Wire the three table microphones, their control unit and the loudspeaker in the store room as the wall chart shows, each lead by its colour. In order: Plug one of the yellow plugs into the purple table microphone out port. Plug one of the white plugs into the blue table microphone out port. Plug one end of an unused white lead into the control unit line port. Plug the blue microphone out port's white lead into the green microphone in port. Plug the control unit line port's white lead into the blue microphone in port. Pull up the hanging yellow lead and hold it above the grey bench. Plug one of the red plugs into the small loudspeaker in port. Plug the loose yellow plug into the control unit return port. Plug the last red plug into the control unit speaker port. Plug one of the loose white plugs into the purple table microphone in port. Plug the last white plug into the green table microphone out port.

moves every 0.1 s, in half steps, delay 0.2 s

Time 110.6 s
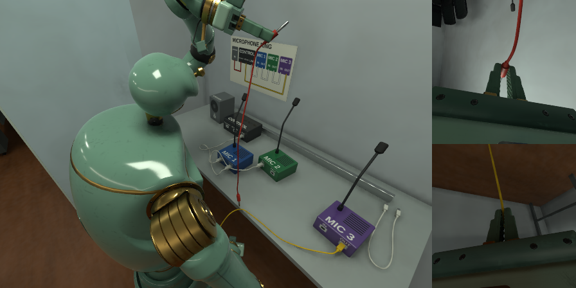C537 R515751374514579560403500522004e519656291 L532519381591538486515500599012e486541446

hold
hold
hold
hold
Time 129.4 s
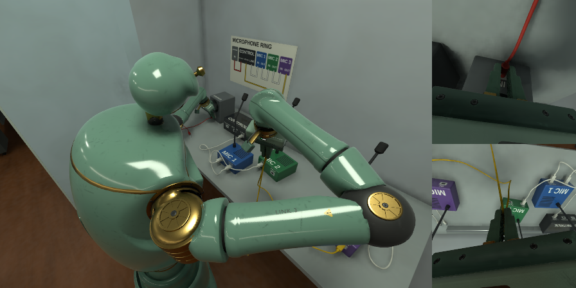C537 R538602374519594527417501555004e559568295 L488668554534590526440499580012e440633473

R482390502520500487500e477446491
R482390500520500487500e476448487
R482392500520498487500
R484402500520498487500
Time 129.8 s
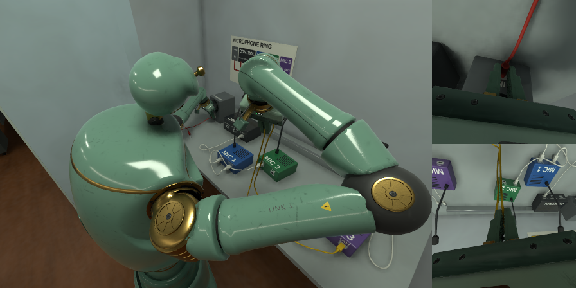C537 R534579375527588540417501555004e555555292 L488668554534590526440499580012e440633473

R484418500518498490500
R489450498
R498482499503500497500
hold
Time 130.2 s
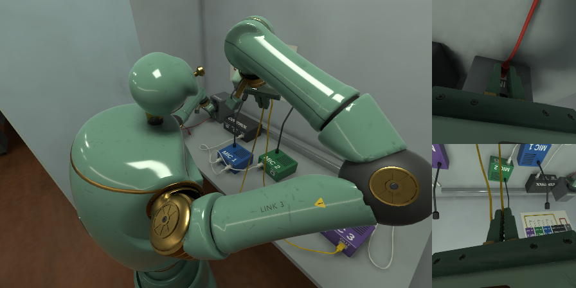C537 R530559375533579551416500554004e549546290 L488668554534590526440499580012e440633473

hold
hold
hold
R497500497
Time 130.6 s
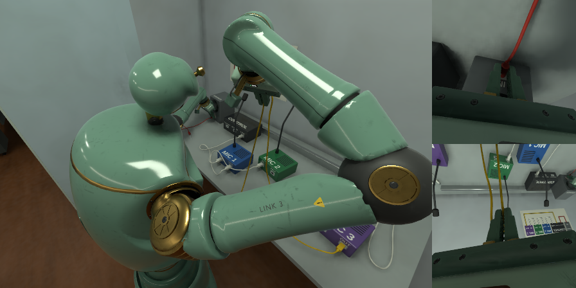C537 R531559375534579551416500554004e549545290 L488668554534590526440499580012e440633473

hold
hold
hold
hold
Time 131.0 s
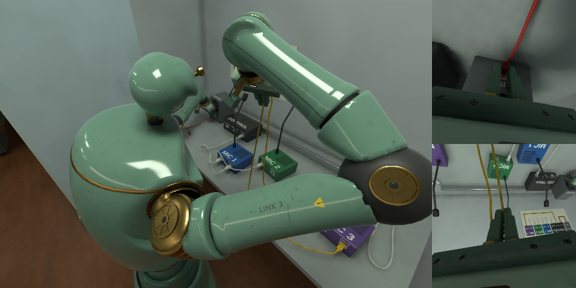C537 R530559375534579551416500554004e549545289 L488668554534590526440499580012e440633473

hold
hold
hold
hold
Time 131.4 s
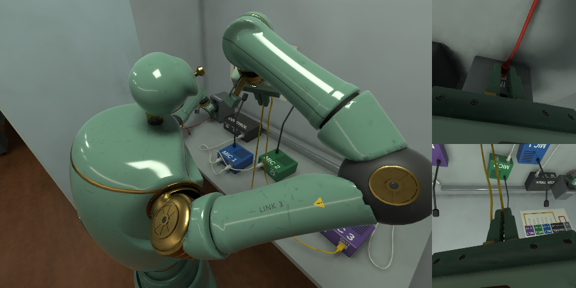C537 R530559375534579551416500554004e549545289 L488668554534590526440499580012e440633473

hold
hold
hold
hold
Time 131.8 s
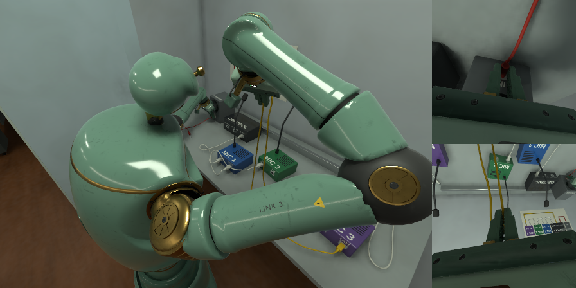C537 R530559375534579551416500554004e549545289 L488668554534590526440499580012e440633473

hold
hold
R494464493
R489432490
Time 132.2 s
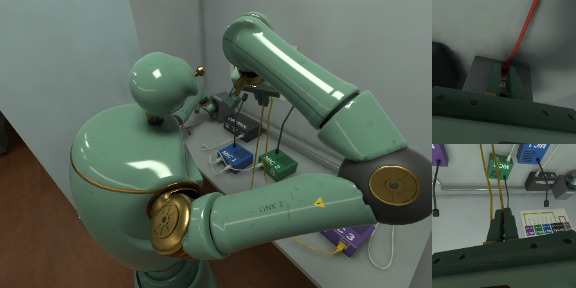C537 R530559375534579551416500554004e549545289 L488668554534590526440499580012e440633473

R488420493e473462506
R493426497e477468514
R509446510
R522464522
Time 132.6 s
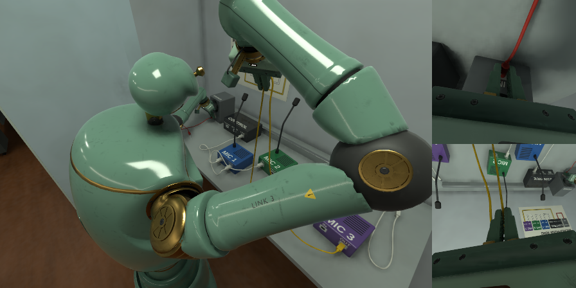C537 R529547374533579551416500554004e544539290 L488668554534590526440499580012e440633473

R534482531
R542492537
R542498537
R541500535
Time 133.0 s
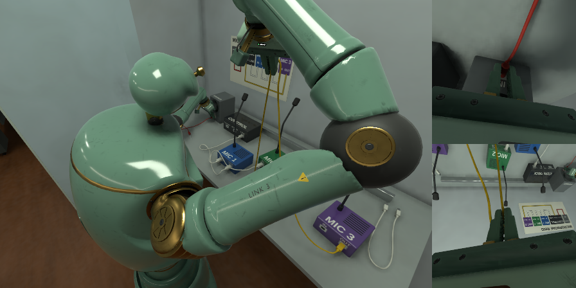C537 R534539380533579551416500554004e543536295 L488668554534590526440499580012e440633473

R541500535502500500500
R542502537
R542502537
R541502535
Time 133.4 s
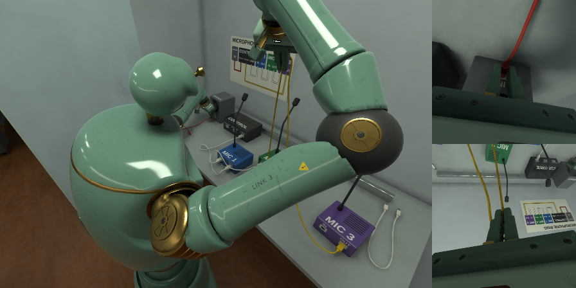C537 R544539388533579551416500554004e545539302 L488668554534590526440499580012e440633473

R541504534e509520539
R541508534
R539512534
R534516529
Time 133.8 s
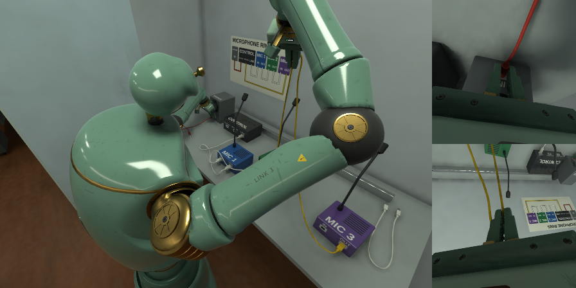C537 R553540396533579551416500554004e547542311 L488668554534590526440499580012e440633473

R523522517
R509528504
R493526487500502500500
R479524472497504503500
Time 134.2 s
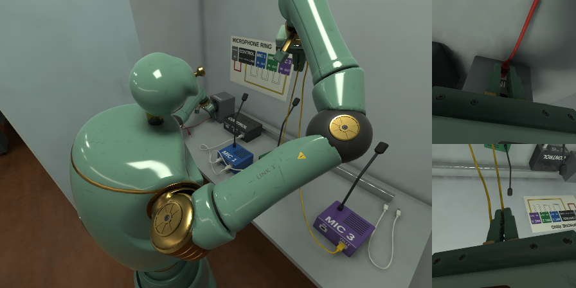C537 R560545402533579551416500554004e548546316 L488668554534590526440499580012e440634473

R465524457493504504500
R459528448491504504500
R453538441491504506500
R450548438491504506500
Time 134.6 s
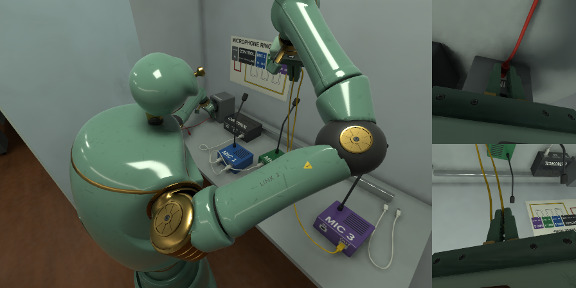C537 R555551396534581549418500557004e550548311 L488668554534590526440499580012e440633473

R452558435491504506500e506508447
R451564433492504508500e507514451
R452570435490504509500
R453574441489504507500
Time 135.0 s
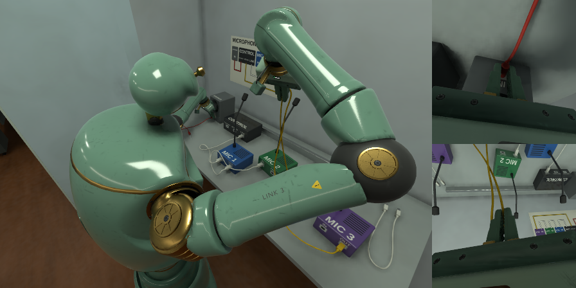C537 R545562383532584543419501559004e551548299 L488668554534590526440499580012e440633473

R459572448491504506500
R463568455492502508500
R471562464492500508500
R479552472491500506500
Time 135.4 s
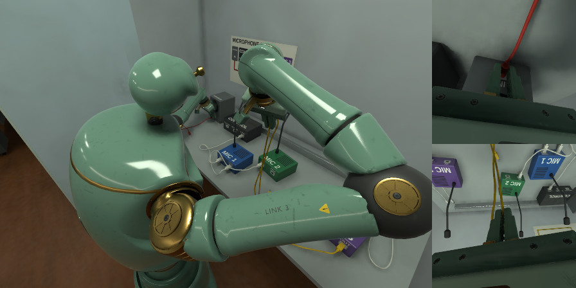C537 R536577371530588537421501562004e552551289 L488668554534590526440499580012e440633473

R486532483
R494510493
hold
hold
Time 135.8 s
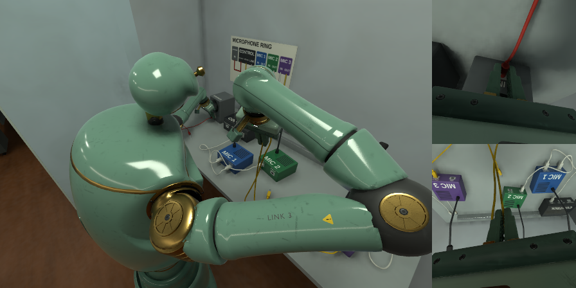C537 R532587367527591533421501562004e553554286 L488668554534590526440499580012e440633473

hold
hold
hold
hold
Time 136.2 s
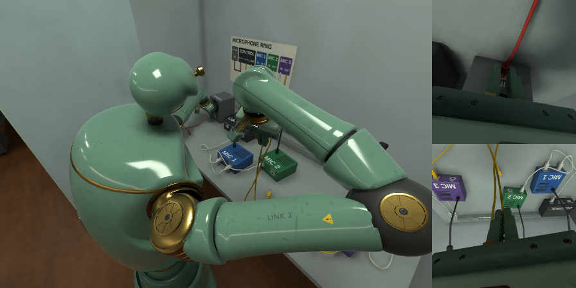C537 R532587367526591533421501561004e553554286 L488668554534590526440499580012e440633473

hold
L499498496500500500515
hold
hold
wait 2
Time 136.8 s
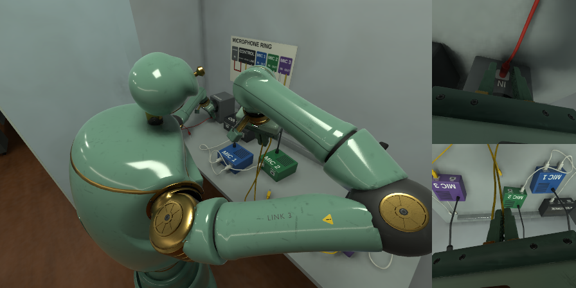C537 R532587366526591533421501561004e553554286 L488668554534590527440499580027e440633473

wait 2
L481466474495498505491
L462432445491496512500
L458426426489496515500
L463436414487494515500
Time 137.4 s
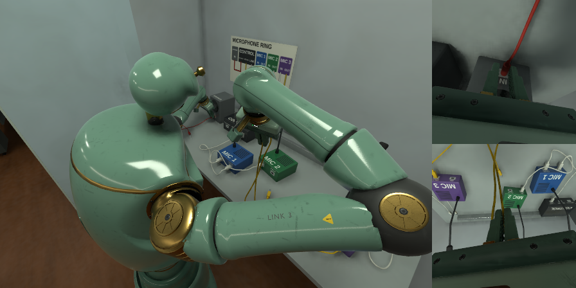C537 R532587367526591533421501561004e553554286 L486663550531592525440499580018e439634472

L471454404487494513500e448504496
L480468396489494513500e400476511
L488480390489494513500e384448523
L496488386486494511500
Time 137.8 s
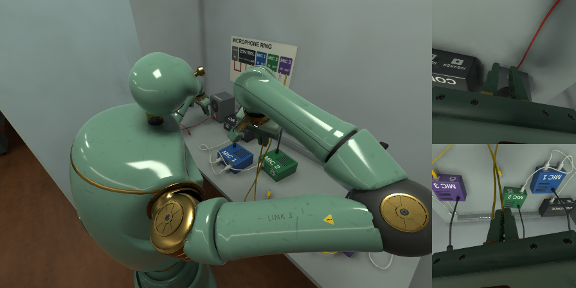C537 R532587366526591533421501561004e553554286 L479651534522595520436499577018e431637470

L503494384488494509500
L508496385490494509500e458452514
L512496386490494509500e478450520
L517496389488494509500e494446526
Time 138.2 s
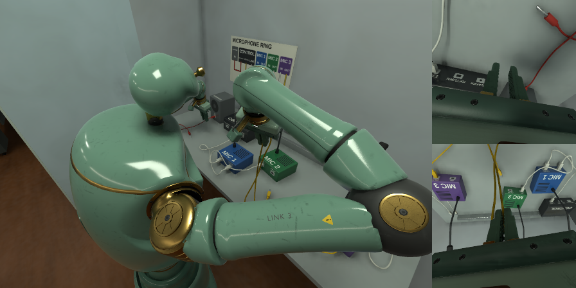C537 R532587366526591533421501561004e553554286 L479648507513598515432498573018e411627474

L524496392489492507500e511444530
L530494390489490507500e530448532
L534494391491490506500e552464529
L539496396493490504500e570496518
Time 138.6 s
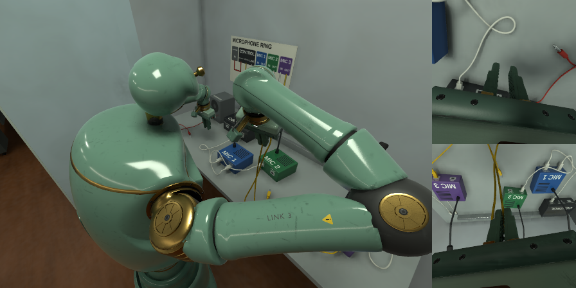C537 R532587366527591533421501562004e553554286 L483648484506599509428498569018e410616479

L545496397492490502500e589516510
L552496397494490501500
L557496400498488500500e610502503
L557496402498488500500e613486498
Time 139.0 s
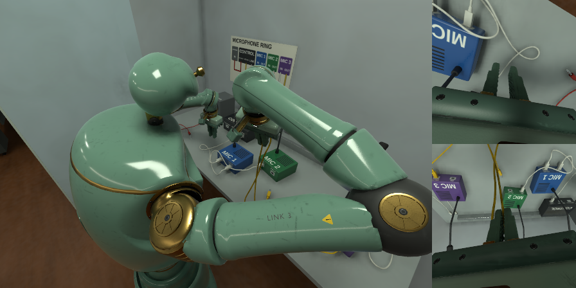C537 R532587366527591533421501561004e553554286 L491647462502600505423498564018e424613483

L560498406498488500500e614476494
L562502407500486498500e615474483
L567506408500486498500e615476473
L567510410500486498500
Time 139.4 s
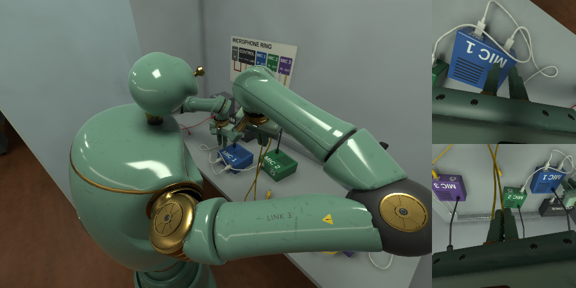C537 R532587366527591533421501562004e553554286 L502647444501600505418498557018e448611483

L570516414501488496500
L571524417501490494500e586526439
L572532421497490486500e567546435
L574538423495490479500e546558436
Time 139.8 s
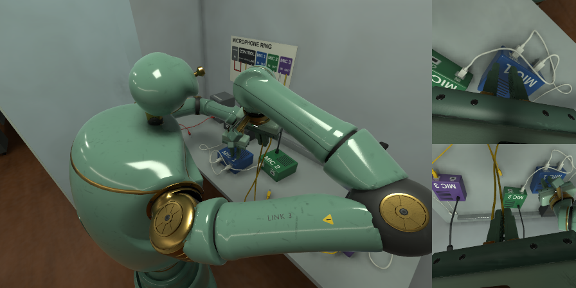C537 R532587366527591533421501562004e553554286 L519650423501600507412498548018e472608475

L577540426493492471500e528570434
L576540431492492465500e510580436
L569540436491494461500
L565534444491496461500
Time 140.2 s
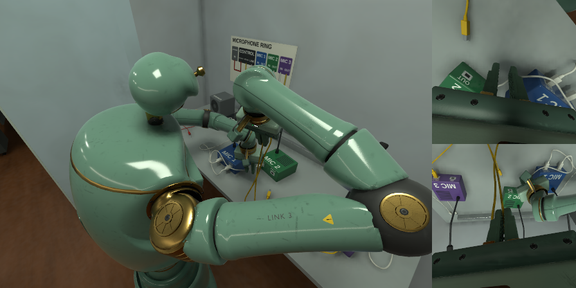C537 R532586366527591533421501561004e553554286 L535659407516599504410513542018e484620461

L561530445489496462500
L552526451490498465500
L531514468494500477500
hold
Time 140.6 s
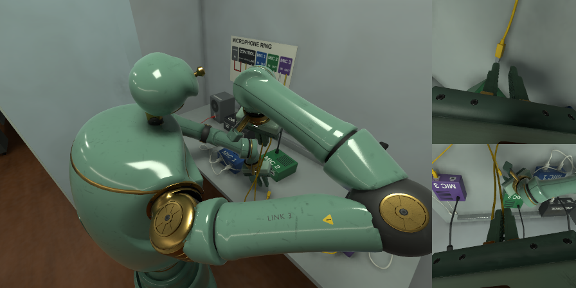C537 R532587366527591533421501561004e553554286 L547666396538592499414536537018e483634449

L501498498499500496500
hold
L500502500
L498520499500500498500
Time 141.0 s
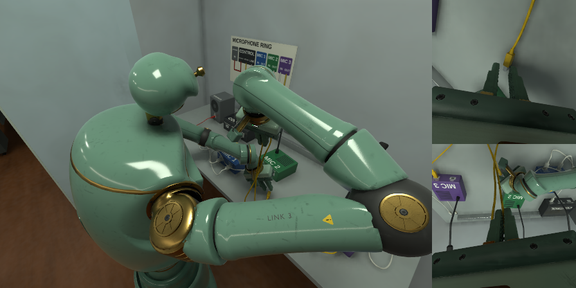C537 R532587366526591533421501561004e553554286 L551668392547588497418545536018e481637446

L497538497
L497536497
L500522498
L503508497
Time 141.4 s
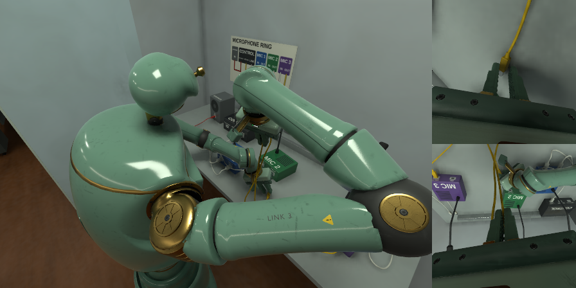C537 R532587366526591533421501561004e553554286 L551674391548588496419546535018e480639446

L507508494
L510508491
L509508494
L507508494502500508500
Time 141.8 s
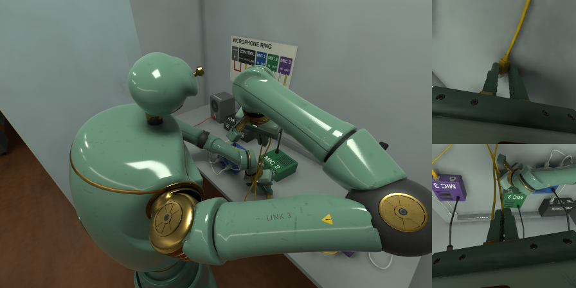C537 R532587366527591533421501561004e553554286 L552675391549587496419547535019e479640445

L505506497506500515500
L505506497512500524500
L505506497513500530496
L503506497514500534500
